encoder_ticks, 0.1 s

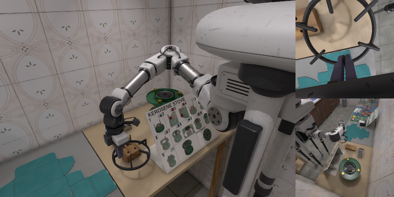R joints 17 108 -98 127 -80 73 17, 509 278 165, 0 0 -100, -100 -1 0, 5. Torso joints 659. Base. Camera 21 462 671, 73 -51 -45, -59 -80 -5
2236,3280,933,3490,1140,2876,2242,5,659,0,0,2048

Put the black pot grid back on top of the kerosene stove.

2252,3289,958,3442,1174,2902,2179,0,659,0,0,2048
